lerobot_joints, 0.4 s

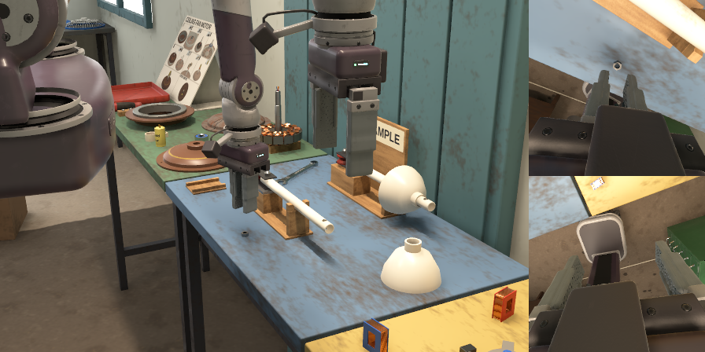R joints 0 19 16 116 0 30 0, 397 -192 1133, 0 0 -100, 0 -100 0, 94. L joints 13 49 43 83 2 6 11, 388 264 887, -1 0 -100, 45 -89 0, 21. Torso joints 889. Camera 125 -855 1368, 25 90 -35, 96 -27 -2
{"right_j1.pos": 0.5, "right_j2.pos": 18.6, "right_j3.pos": 15.6, "right_j4.pos": 115.6, "right_j5.pos": -0.1, "right_j6.pos": 30.2, "right_j7.pos": -0.4, "right_grip.pos": 100, "left_j1.pos": 13.1, "left_j2.pos": 48.7, "left_j3.pos": 42.9, "left_j4.pos": 83.1, "left_j5.pos": 2.0, "left_j6.pos": 5.6, "left_j7.pos": 11.4, "left_grip.pos": 22, "t1.pos": 888.7}

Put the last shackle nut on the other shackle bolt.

{"right_j1.pos": 0.5, "right_j2.pos": 18.6, "right_j3.pos": 15.6, "right_j4.pos": 115.6, "right_j5.pos": -0.1, "right_j6.pos": 30.2, "right_j7.pos": -0.4, "right_grip.pos": 100, "left_j1.pos": 12.8, "left_j2.pos": 52.9, "left_j3.pos": 43.3, "left_j4.pos": 80.0, "left_j5.pos": 5.0, "left_j6.pos": 3.6, "left_j7.pos": 13.2, "left_grip.pos": 22, "t1.pos": 888.7}
